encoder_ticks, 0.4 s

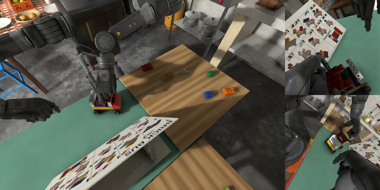R joints 113 89 -93 101 126 -87 -66, 366 -406 114, 0 0 -100, 17 98 0, 51, tips 15 1 124, 15 92 125, 6 43 74, -10 40 66, -22 39 59. L joints 119 1 -102 100 75 -57 74, 416 -171 99, -4 -5 -100, -81 58 0, 33, tips 16 -14 108, 16 -80 108, 6 -44 64, -10 -42 58, -22 -41 52. Torso joints 208. Base. Camera 768 -229 592, -44 32 -84, 59 80 -1
3331,3064,985,3194,3487,1062,1301,51,15,1,124,15,92,125,6,43,74,-10,40,66,-22,39,59,3405,2057,891,3184,2905,1396,2892,33,16,-14,108,16,-80,108,6,-44,64,-10,-42,58,-22,-41,52,208,0,0,2048

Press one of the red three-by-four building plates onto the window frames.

3333,3064,986,3195,3487,1061,1303,51,15,1,124,15,93,125,6,44,74,-10,40,66,-21,40,58,3406,2063,891,3196,2895,1393,2903,18,16,-19,109,16,-75,109,6,-44,67,-10,-42,59,-21,-41,54,207,0,0,2048
